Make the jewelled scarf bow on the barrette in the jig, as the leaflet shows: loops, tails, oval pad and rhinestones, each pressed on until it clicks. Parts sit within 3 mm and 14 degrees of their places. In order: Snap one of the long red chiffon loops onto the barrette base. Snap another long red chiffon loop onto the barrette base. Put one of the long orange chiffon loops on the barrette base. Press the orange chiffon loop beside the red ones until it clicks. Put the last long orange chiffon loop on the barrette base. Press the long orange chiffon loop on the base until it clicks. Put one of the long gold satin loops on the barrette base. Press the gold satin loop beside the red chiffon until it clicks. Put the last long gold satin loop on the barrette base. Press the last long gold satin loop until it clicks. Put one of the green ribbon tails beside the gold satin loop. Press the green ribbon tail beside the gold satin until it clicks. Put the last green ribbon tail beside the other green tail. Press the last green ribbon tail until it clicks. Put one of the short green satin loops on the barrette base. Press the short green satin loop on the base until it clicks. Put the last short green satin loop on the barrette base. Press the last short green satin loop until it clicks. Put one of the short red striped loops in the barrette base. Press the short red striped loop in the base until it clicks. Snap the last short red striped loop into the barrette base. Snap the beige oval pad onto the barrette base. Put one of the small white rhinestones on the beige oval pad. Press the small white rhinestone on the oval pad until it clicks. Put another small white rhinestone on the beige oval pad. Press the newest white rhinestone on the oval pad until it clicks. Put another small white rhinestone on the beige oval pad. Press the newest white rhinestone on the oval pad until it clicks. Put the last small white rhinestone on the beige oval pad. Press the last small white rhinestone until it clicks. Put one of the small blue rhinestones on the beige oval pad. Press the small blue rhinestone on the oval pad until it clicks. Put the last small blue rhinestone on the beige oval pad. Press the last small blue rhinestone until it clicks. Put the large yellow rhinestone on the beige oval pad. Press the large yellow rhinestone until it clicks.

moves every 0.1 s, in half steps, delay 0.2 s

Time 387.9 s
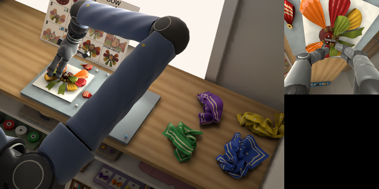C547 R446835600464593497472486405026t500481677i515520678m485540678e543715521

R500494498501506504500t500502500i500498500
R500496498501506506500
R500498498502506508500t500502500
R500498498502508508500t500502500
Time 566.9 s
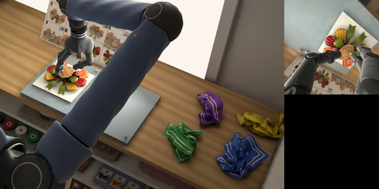C547 R469827595500600500400500495043t500516658i515589678m485575678e536701518

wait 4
R498500500
R498502500
R498502498
R498502498
R498502498
R498502498
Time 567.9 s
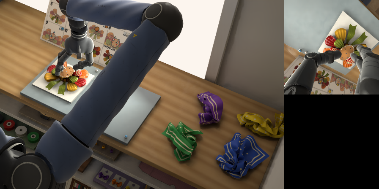C547 R469828595500600500400500495043t500516658i515589678m485575678e536701518

R498502500
R498502500
R498504498m500499501
hold
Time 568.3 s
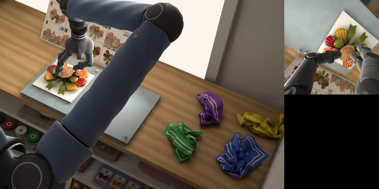C547 R469828595499600500400499495043t500516658i515589678m485575678e537702518

R498504498m500498501
Rm500498501
hold
Rm500497501
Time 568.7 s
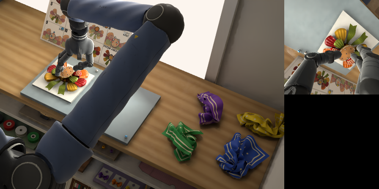C547 R469829595498600501400498495043t500516658i515589678m485575678e538702518

hold
hold
Rm500496501
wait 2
R498504498
R498506498
R498508498
R500508498m500497501
hold
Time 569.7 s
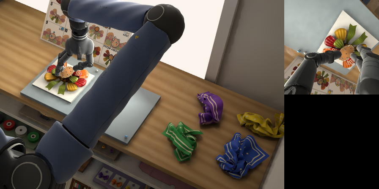C547 R469829595498600501400498495043t500516658i515589678m485574678e538703518

hold
Rm500495502
hold
Rm500494502
